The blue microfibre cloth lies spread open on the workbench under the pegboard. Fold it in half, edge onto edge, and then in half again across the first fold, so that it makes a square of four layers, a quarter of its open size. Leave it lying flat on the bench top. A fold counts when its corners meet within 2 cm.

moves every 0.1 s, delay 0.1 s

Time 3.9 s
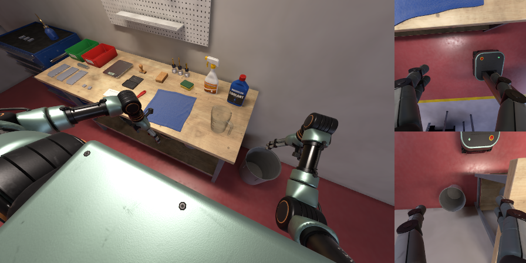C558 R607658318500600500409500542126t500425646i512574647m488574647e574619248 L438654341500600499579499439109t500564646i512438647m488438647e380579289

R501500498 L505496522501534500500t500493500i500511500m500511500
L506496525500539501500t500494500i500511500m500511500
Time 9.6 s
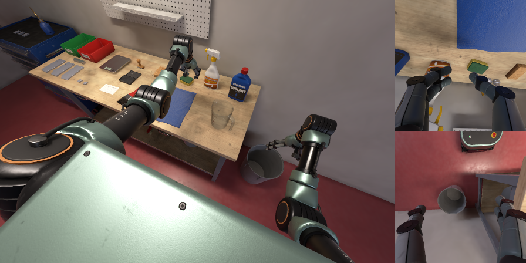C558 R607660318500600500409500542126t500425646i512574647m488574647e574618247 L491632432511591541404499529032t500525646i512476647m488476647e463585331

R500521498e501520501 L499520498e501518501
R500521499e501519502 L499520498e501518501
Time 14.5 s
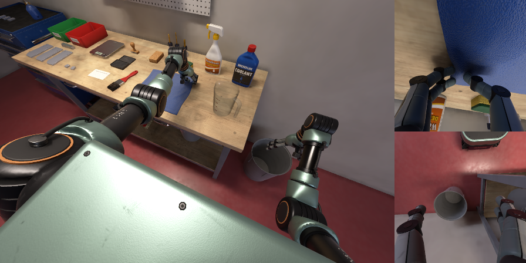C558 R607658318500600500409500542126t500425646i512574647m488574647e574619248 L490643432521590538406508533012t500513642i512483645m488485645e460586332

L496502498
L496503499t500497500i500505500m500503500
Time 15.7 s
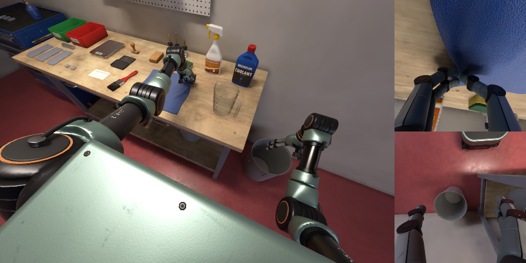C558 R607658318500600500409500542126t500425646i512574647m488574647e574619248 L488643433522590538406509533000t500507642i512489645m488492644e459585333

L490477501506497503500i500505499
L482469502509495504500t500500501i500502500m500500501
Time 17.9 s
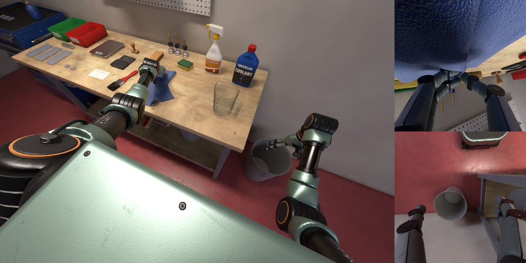C558 R607658318500600500409500542126t500425646i512574647m488574647e574619248 L436640454488561578403478503000t500509644i512492646m488494645e441592328

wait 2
L501497498
hold
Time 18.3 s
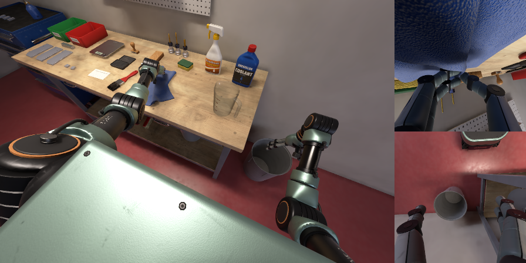C558 R607658318500600500409500542126t500425646i512574647m488574647e574619247 L436640453488561578403478503000t500509644i512492646m488494645e441592328

hold
hold
L494497499501500500500
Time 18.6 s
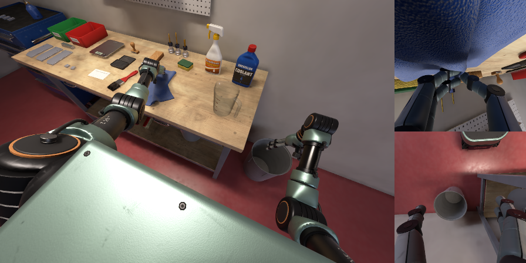C558 R607658318500600500409500542126t500425646i512574647m488574647e574619248 L437639453488561578403478503000t500509644i512492646m488494645e441593328

L489495499t500499500i500500499m500498500
L487493498t500509501i500491500m500489501
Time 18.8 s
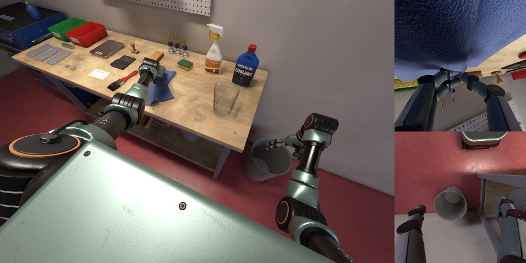C558 R607658318500600500409500542126t500425646i512574647m488574647e574619248 L436639454488561579403478503000t500509644i512492646m488494645e440592328

L489492498t500520502i500481501m500479502
L496487497t500520501i500480501m500480501
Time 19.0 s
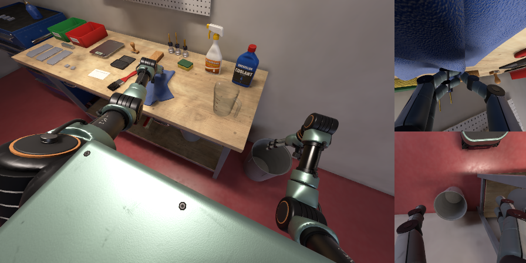C558 R607658318500600500409500542126t500425646i512574647m488574647e574619247 L433638454489561579403478503002t500510644i512490645m488491645e438592328

L503483496
L504486497i500494500
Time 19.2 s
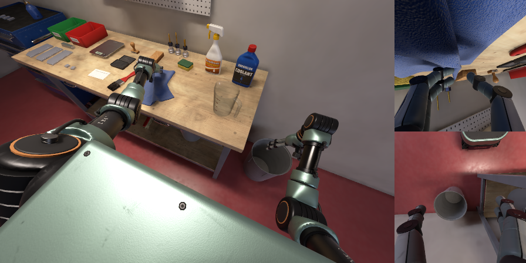C558 R607658318500600500409500542126t500425646i512574647m488574647e574619247 L432636453489561579403478503030t500524646i512477647m488478647e437593328

hold
hold
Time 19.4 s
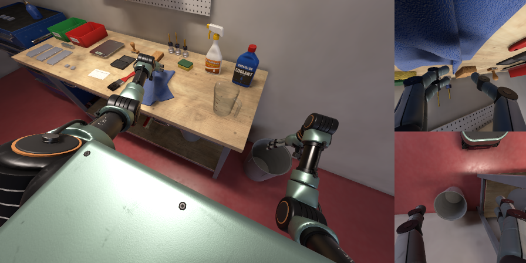C558 R607658318500600500409500542126t500425646i512574647m488574647e574619248 L433633453488561579403478503041t500529645i512471647m488472646e437593327

hold
hold
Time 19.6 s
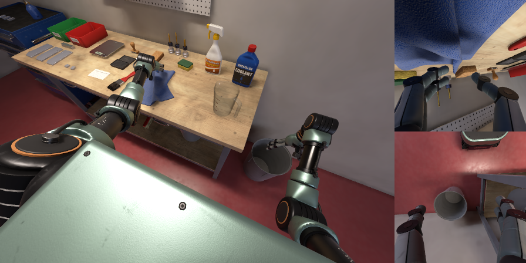C558 R607658318500600500409500542126t500425646i512574647m488574647e574619247 L432633453488561579403478503042t500530645i512471647m488471646e437593327

R500495499e501495501 L500494498e502494502
R500488499e501488501 L500486498e502486502
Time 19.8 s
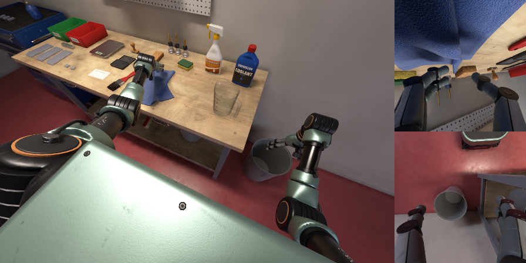C558 R607658318500600500409500542126t500425646i512574647m488574647e574619247 L432633453488561579403478503042t500530645i512471647m488471646e437593327

R500480499e501481502 L500479498e502479502
R500475498e501478502 L500474498e502477502
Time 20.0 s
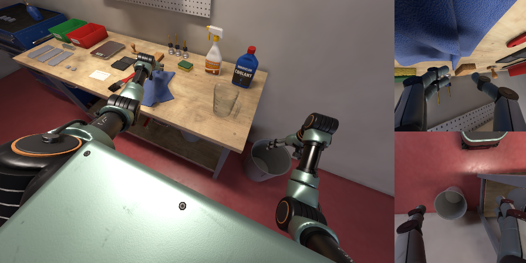C558 R607658318500600500409500542126t500425646i512574647m488574647e574620247 L432633453488561579403478503042t500530645i512471647m488471646e436594327

R500474498e501478502 L500473498e502477502
R500476498e501478502 L500475498e502477502
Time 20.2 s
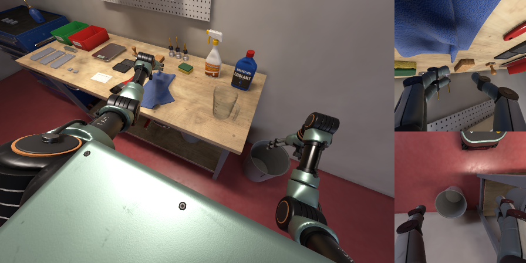C558 R607657318500600500409500542126t500425646i512574647m488574647e574620248 L432632453488561579403478503042t500530645i512471647m488471646e436594327

R501483499e501479501 L501482498e503478502
R501491499e500485500 L501490498e504483502
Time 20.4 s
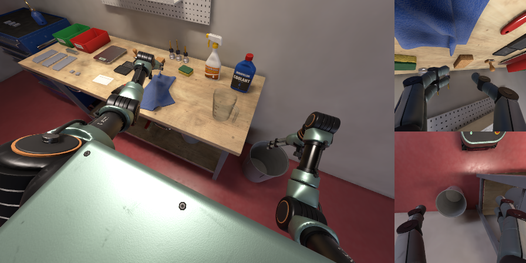C558 R607657318500600500409500542126t500425646i512574647m488574647e574620248 L432632453488561579403478503042t500530645i512471647m488471646e436594327

hold
R500500499
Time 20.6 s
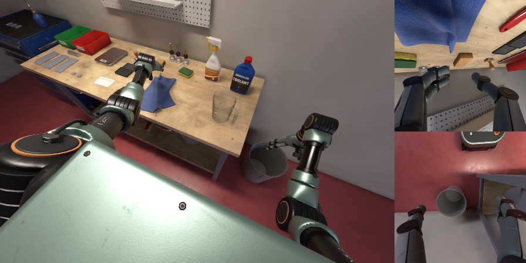C558 R607659318500600500409500542126t500425646i512574647m488574647e574619248 L432633453488561579403478503042t500530645i512471647m488471646e437593327

hold
hold
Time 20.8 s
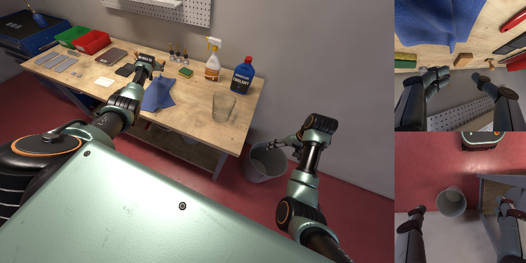C558 R607659318500600500409500542126t500425646i512574647m488574647e574619247 L433633453488561579403478503042t500530645i512471647m488471646e437593327

L507496487494495498500t500498500i500502500m500502500
L514494475489490496500m500501500
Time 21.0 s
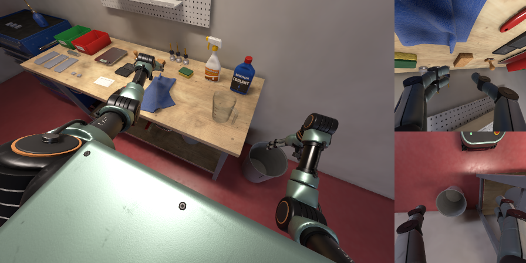C558 R607658318500600500409500542126t500425646i512574647m488574647e574619247 L433633453488562578402478502042t500530645i512471647m488471646e437593327

L518494471488488496500t500494499i500505499m500504499
L518497471487488496500t500499500i500501500m500501500
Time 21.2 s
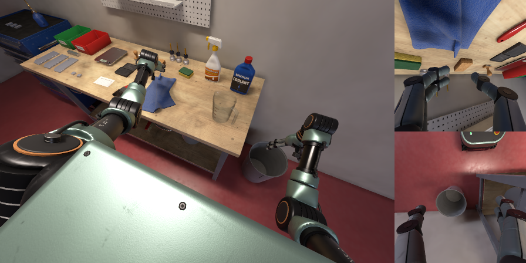C558 R607658318500600500409500542126t500425646i512574647m488574647e574619247 L436632447484569571402481496039t500528645i512473647m488472646e437595326

L518499472487489496500t500495499i500504499m500504499
L518501473487489496500t500499500i500501500m500500501
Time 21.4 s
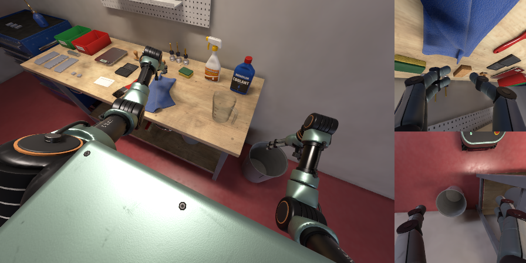C558 R607658318500600500409500542126t500425646i512574647m488574647e574619248 L440632441480576562402484489035t500526645i512474646m488474646e439596326

L516502474487488496500t500495499i500504500m500503500
L517502473487488495500t500502501i500499501m500500501
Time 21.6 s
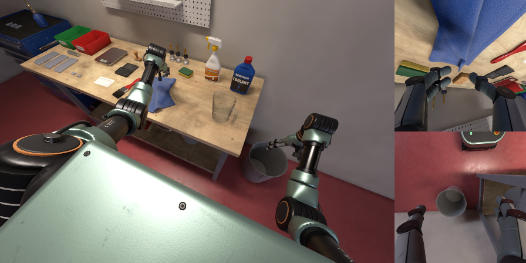C558 R607658318500600500409500542126t500425646i512574647m488574647e574619248 L444633435478582553403485482032t500525645i512476646m488475646e442597326

L517504473487489495500
L516506473487489496500
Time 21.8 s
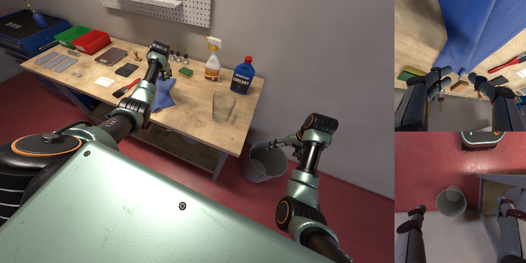C558 R607658318500600500409500542126t500425646i512574647m488574647e574619247 L447634429477587543404487475032t500524645i512476646m488475646e445596326

L516507473487488496500i500499500
L516508475487489496500
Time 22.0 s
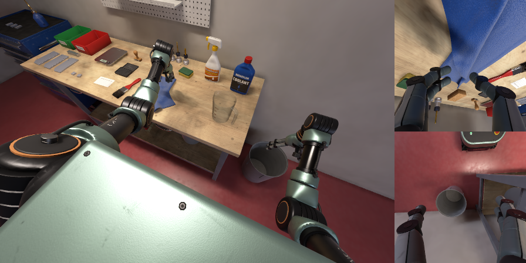C558 R607658318500600500409500542126t500425646i512574647m488574647e574619248 L452637422476593529407487466034t500526646i512475647m488475647e449595327

L516509475487489495500
L515511475487488495500
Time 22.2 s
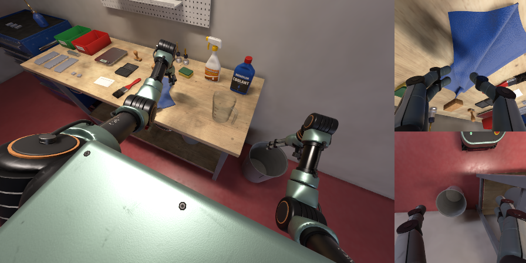C558 R607658318500600500409500542126t500425646i512574647m488574647e574619247 L455639416478596518409487460035t500526646i512475647m488475647e452593328

L514513475487488496500
L513513478488490496500
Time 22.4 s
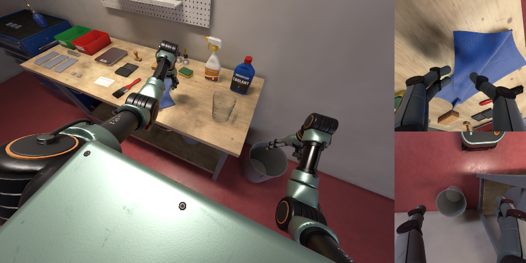C558 R607658318500600500409500542126t500425646i512574647m488574647e574619247 L458641412479597509412486454035t500526646i512475647m488475647e453593329

L508508486493494497500
hold
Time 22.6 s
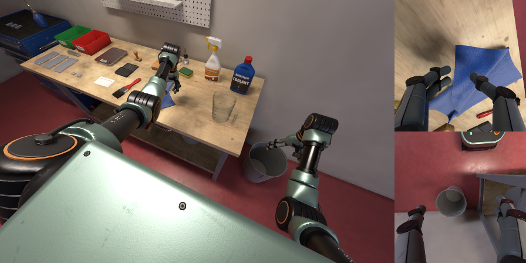C558 R607658318500600500409500542126t500425646i512574647m488574647e574619247 L461645408482598499415484449035t500526646i512475647m488475647e455591330

hold
hold
hold
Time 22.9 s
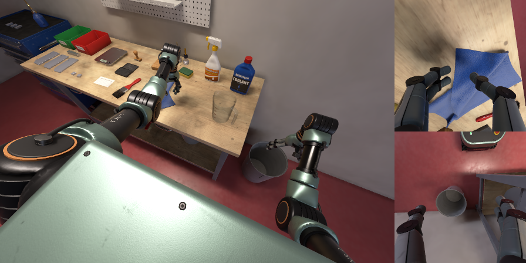C558 R607658318500600500409500542126t500425646i512574647m488574647e574619247 L461645408482598499415484449035t500526646i512475647m488475647e455591330

hold
L499499499
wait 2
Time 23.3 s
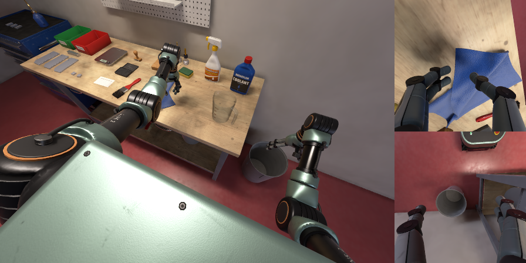C558 R607658318500600500409500542126t500425646i512574647m488574647e574619247 L461645408482598499415484449035t500526646i512475647m488475647e455591330

hold
L498509493503500496500
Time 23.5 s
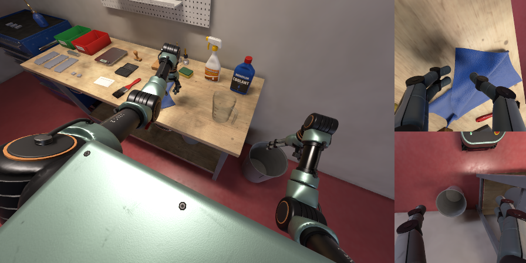C558 R607658318500600500409500542126t500425646i512574647m488574647e574619247 L460645408482598499415484449035t500526646i512475647m488475647e455590330

L497519489505500493500
L496523488505500491500
